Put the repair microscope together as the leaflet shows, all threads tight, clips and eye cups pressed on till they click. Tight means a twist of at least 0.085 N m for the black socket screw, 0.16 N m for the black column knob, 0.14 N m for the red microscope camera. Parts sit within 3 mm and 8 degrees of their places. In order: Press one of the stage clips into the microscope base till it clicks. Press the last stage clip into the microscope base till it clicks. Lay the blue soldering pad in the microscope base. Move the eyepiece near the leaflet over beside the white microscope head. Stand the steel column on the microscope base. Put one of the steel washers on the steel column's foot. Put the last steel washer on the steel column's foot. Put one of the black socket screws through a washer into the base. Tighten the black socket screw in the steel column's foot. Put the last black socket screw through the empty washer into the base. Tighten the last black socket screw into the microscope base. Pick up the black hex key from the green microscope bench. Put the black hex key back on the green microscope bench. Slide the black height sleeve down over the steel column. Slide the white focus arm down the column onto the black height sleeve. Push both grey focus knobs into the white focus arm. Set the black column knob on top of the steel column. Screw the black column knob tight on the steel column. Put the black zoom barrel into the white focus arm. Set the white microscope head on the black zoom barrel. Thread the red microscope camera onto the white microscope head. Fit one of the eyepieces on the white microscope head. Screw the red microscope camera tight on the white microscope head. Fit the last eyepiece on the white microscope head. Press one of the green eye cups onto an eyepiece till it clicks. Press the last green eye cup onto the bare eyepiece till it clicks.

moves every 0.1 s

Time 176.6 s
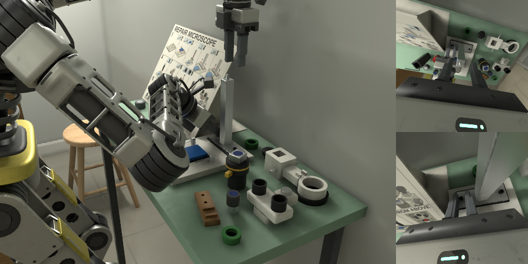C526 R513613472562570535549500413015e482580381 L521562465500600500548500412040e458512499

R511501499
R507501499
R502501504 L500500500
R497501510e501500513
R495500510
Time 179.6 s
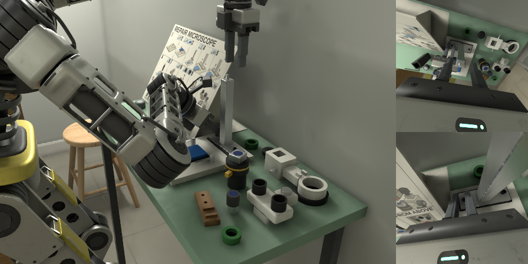C526 R512613474565570532547497412015e482581385 L521562465500600500548500412040e458512499

R489500501
R493500502
R499500497
R503499490
R504499490
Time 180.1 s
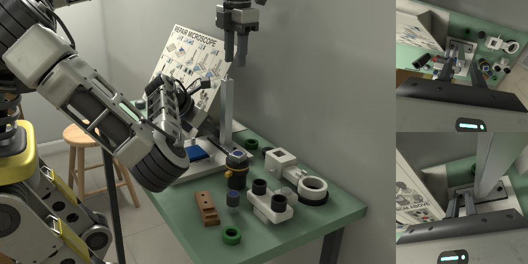C526 R511613472563570534548499412015e482581382 L521562465500600500548500412040e458512499

R503500496
R506501498
R509501499
R511501499
R512501500
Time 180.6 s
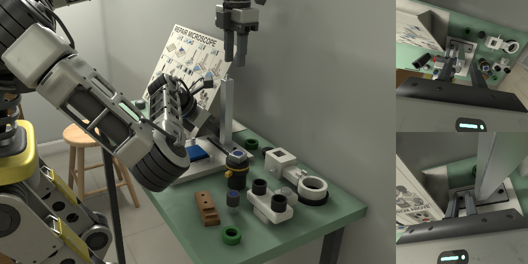C526 R513613473562570535549500413015e482580381 L521562465500600500548500412040e458512499

R511501499
hold
hold
hold
R500500504
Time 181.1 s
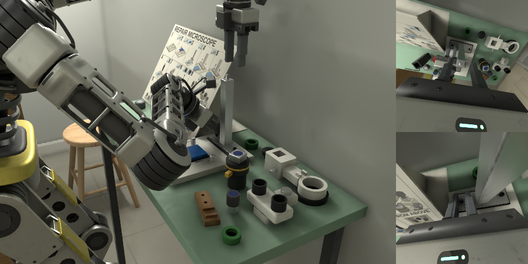C526 R514613473562570534549500413015e483580382 L521562465500600500548500412040e458512499

R497500510
R496500510
R497500505
R496500503
R494501502
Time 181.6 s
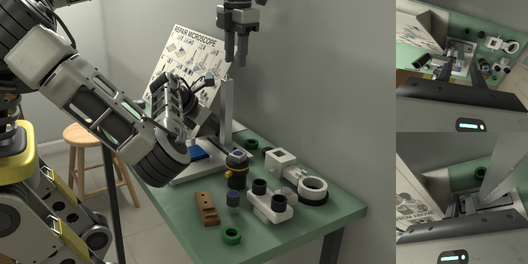C526 R514613475564570532547497412015e482581386 L521562465500600500548500412040e458512499

R493501502
R492501501
R491501501
R491501502
R491501502
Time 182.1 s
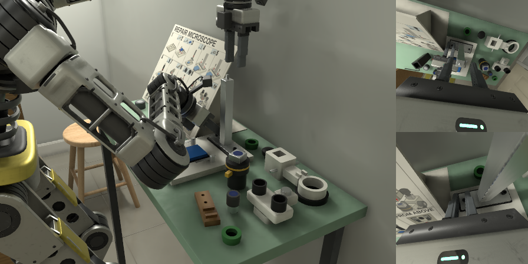C526 R513613474565569532546497411015e482581385 L521562465500600500548500412040e458512499

R490501502e500499499
R490501502
R492500502
R493500503
hold
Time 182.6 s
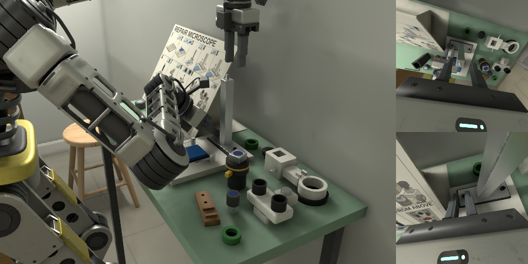C526 R511613473564570531546497411015e482581384 L521562465500600500548500412040e458512499

hold
R496499505
R497499504
R500499497
R503499490
R504500490
hold
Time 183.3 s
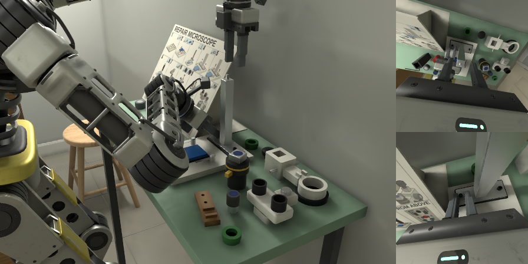C526 R511613471563570534548499412015e482580381 L521562465500600500548500412040e458512499

R505501496
R506501497
R507501497
R507501497
R507501498
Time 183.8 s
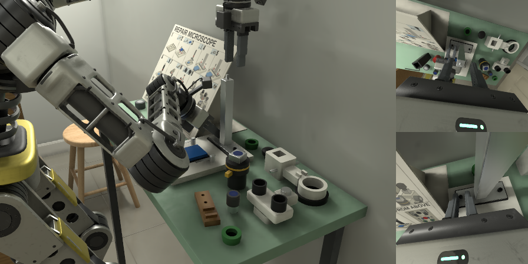C526 R512612472563570535549500413015e482580381 L521562465500600500548500412040e458512499

R507502498
R507502498
R508502498
R508502498
R508501498
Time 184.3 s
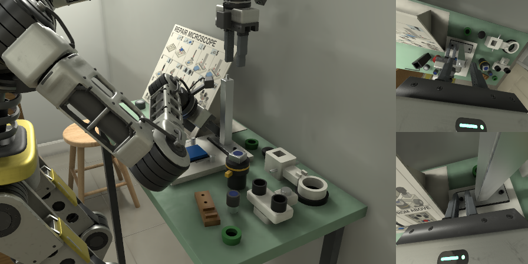C526 R513613473562570534549500413015e482580382 L521562465500600500548500412040e458512499

R508501497
R508500497
R507500497
hold
hold
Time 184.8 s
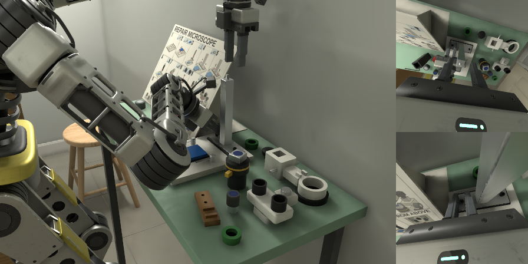C526 R514613473562570534549500413015e483580382 L521562465500600500548500412040e458512499

hold
R502500499
R499500502
R498500502
R497500501
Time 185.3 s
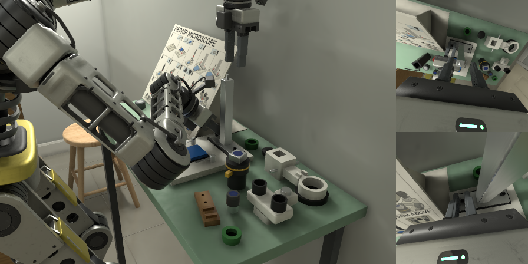C526 R514613474563570533547499412014e482580384 L521562465500600500548500412040e458512499

hold
hold
hold
R500500500500500500497
hold
R500500500500500500497
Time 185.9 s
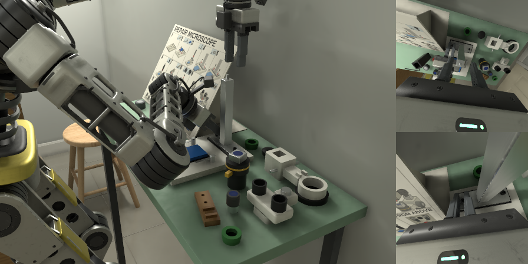C526 R513613474563570533547498412011e482580384 L521562465500600500548500412040e458512499

R500500500500500500497
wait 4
R499500500
R497500499
hold
hold
hold
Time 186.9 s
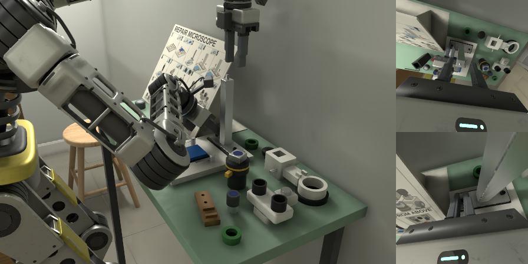C526 R513613474564570533547498412009e482581384 L521562465500600500548500412040e458512499

R496500499
R495500498
hold
hold
hold
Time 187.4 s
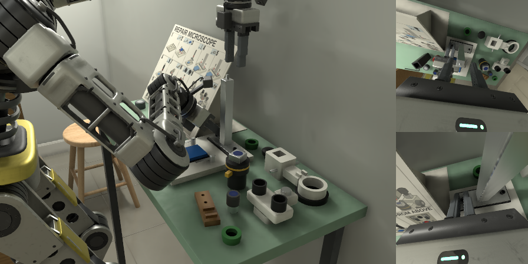C526 R513613473564569533547498412009e482581383 L521562465500600500548500412040e458512499

R495500498
R494500497
R494501497
hold
hold
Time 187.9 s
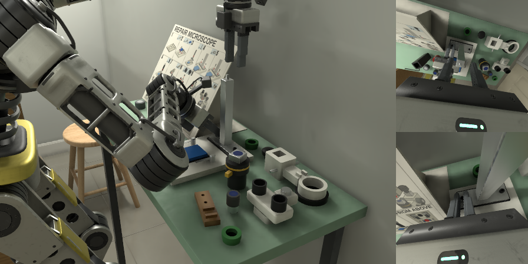C526 R512612473564569533547499412009e482581383 L521562465500600500548500412040e458512499

hold
R495501498
hold
R496501498
R498501499500500500497
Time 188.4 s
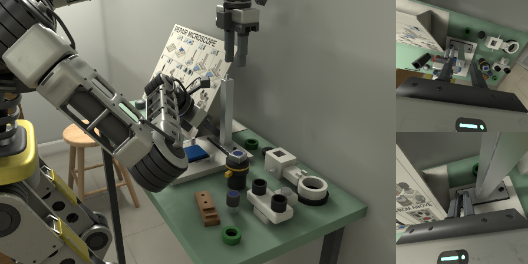C526 R511612473564569533547498412008e481581383 L521562465500600500548500412040e458512499

hold
hold
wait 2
R499501500500499501506
hold
R500501500
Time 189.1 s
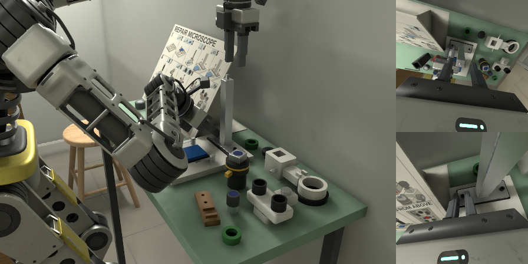C526 R511613473563569534548499412014e481581382 L521562465500600500548500412040e458512499

R501501500
hold
hold
R503501495e504496496
R505501490
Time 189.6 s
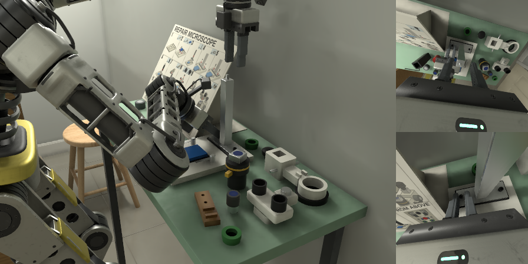C526 R512613472563569534548499412015e482580382 L521562465500600500548500412040e458512499

R504501492
hold
R508501496
R511501497
R514501499
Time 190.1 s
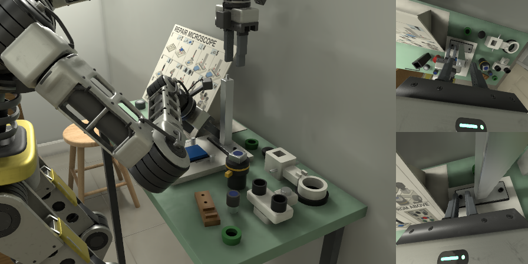C526 R512613472562570536550501413016e482580380 L521562465500600500548500412040e458512499

R515501499498503499500 L501501500
R512501497
R508501497
R502499504
R497497513
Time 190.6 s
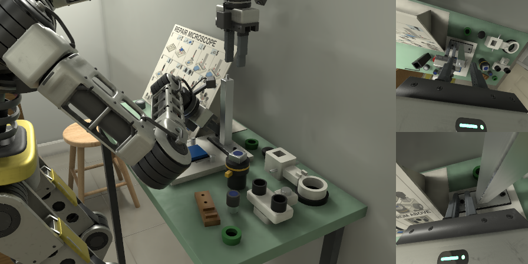C526 R514613474563570533547499412014e483580383 L521562465500600500548500412040e458512499

R495497513
R495499506
R494501500
R492501497
R489502495
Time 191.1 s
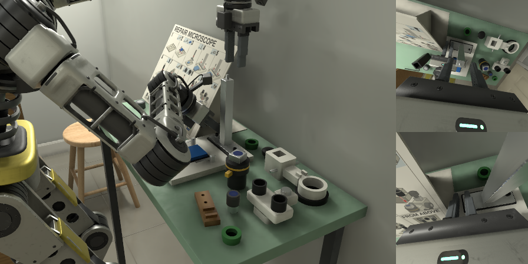C526 R512611477564569534547499412013e482581387 L521562465500600500548500412040e458512499

R488503494
R490505494
R494506492
R504507487
R508508479
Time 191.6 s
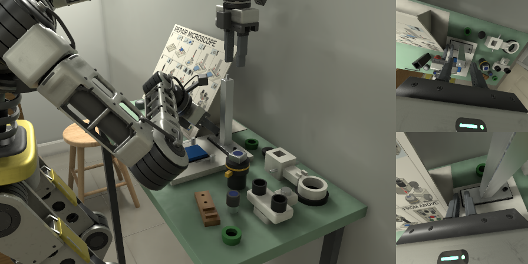C526 R510612473564569534548499412013e482581384 L521562465500600500548500412040e458512499

R508508481e502495483
R505503494e503496494
R509503498
R511503501
R514503503
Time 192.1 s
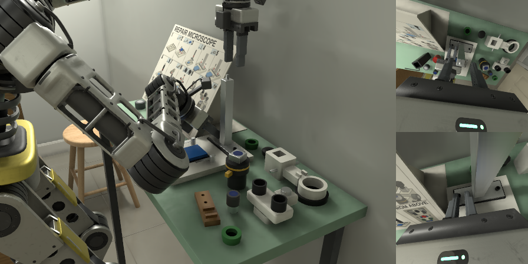C526 R511612470562570534548500413014e482580380 L520562465500600500548500412040e458512499

R516504504
R517504504
R515504505
R511502514
R507501522
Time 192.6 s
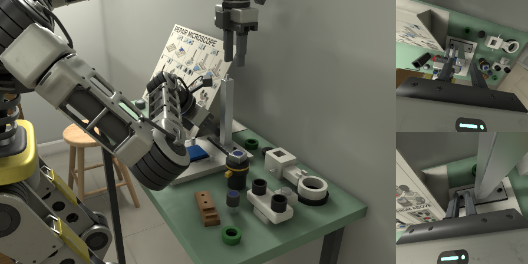C526 R513612474563571533548499412014e483580382 L521562465500600500548500412040e458512499

R505502519
R496499508
R494500500
R492501497
R490502495
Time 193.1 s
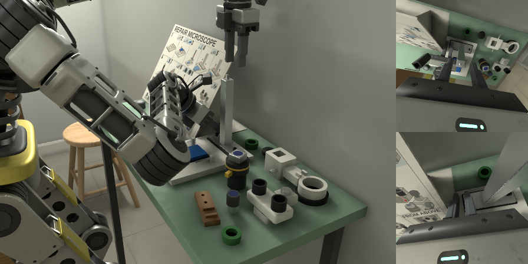C526 R513612477564569534547499412013e482581387 L521562465500600500548500412040e458512499

R489502493
R489503494
hold
hold
hold
R495503497
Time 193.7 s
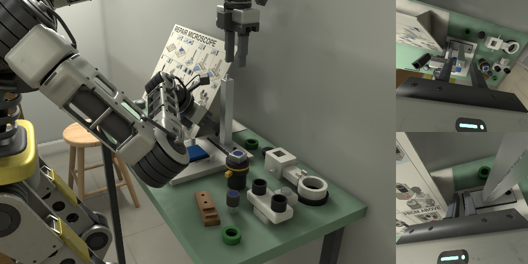C526 R512611477565568535548499412013e482581386 L521562465500600500548500412040e458512499

R499501499
R500499499
R499498499
R499498499
R500498499
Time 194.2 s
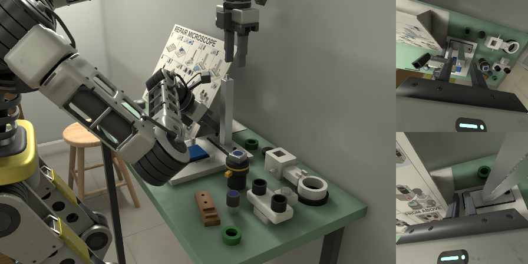C526 R512611476563570533547499412014e482581387 L521562465500600500548500412040e458512499

R500498500500500500500
hold
R500500500
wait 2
R501500497e503497496
R502499493
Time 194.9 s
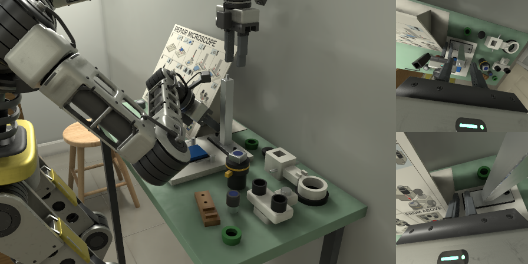C526 R512610476563570533547499412014e483580386 L521562465500600500548500412040e458512499

R503499492
R502500493
R501501496
hold
R501503500
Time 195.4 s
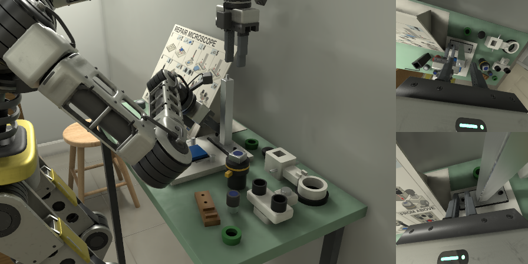C526 R513610473563570533548499412014e483580383 L521562465500600500548500412040e458512499

R500506500
R500506500
R500504500
hold
hold
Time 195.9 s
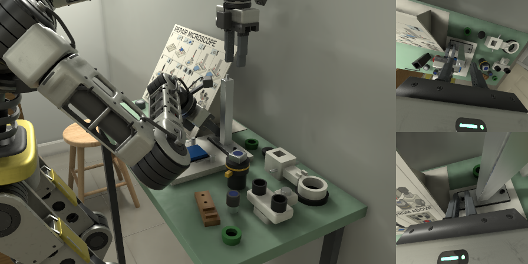C526 R513612473563570533547499412014e482580383 L521562465500600500548500412040e458512499

R500500500
hold
R500500500500499500500
R500500500500494500500
R500500501500487500500
R499501501500483500500
R499501501500482500500
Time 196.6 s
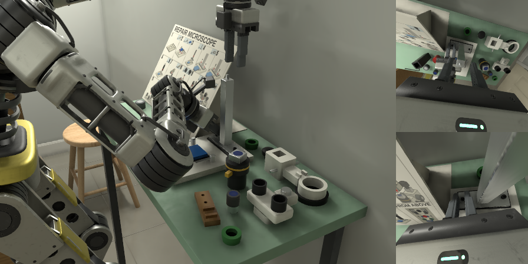C526 R512613474557570543561498421014e484578378 L521562465500600500548500412040e458512499

R499500501500482500500
R500499501500484500500
R500500500500490500500e506490490
Re503494496
hold
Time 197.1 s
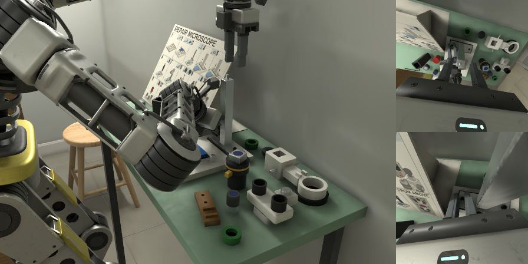C526 R512613474546570555577498437014e487572372 L521562465500600500548500412040e458512499

hold
R500500500
hold
R500499500500504500486
R500500500500509500500
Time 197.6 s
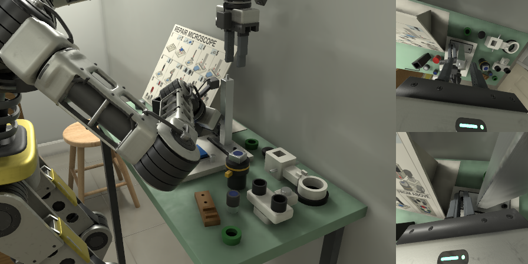C526 R512613474547570554576498435009e487573372 L521562465500600500548500412040e458512499

R501500499500514500500
R501500499500517500500
R501500499500519500500
R501500499500520500500
R501500499500519500500
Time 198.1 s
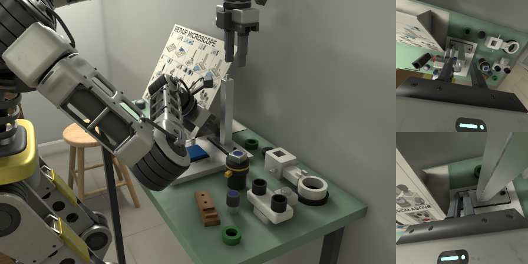C526 R513613473562570535551498414008e482580382 L521562465500600500548500412040e458512499

R501500499500519500500e495508523
R500500499500518500500e495506523
R500500499500516500500e494505520
R500500500500511500500
R500500500500505500500
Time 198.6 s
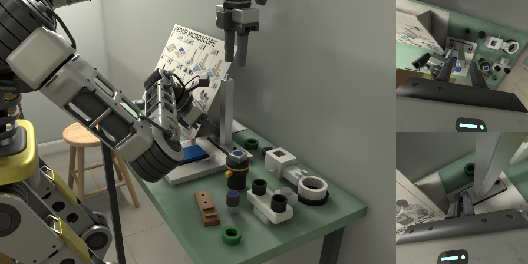C526 R513613473570570515523498403008e479583393 L521562465500600500548500412040e458512499

hold
hold
R500500501500494500514
R500500501500487500505
R500500501500483500500
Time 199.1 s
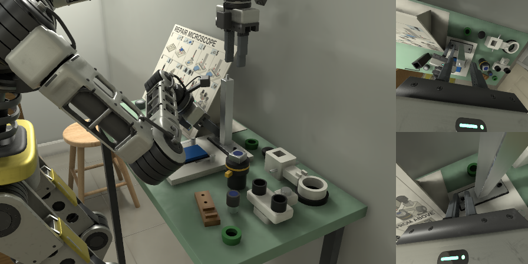C526 R513613473568570523533498406013e480583390 L521562465500600500548500412040e458512499

R500500501500481500500
R499500501501481500500
R499500501501481500500
R499500501500480500500e510486478
R499500501500481500500e511484480
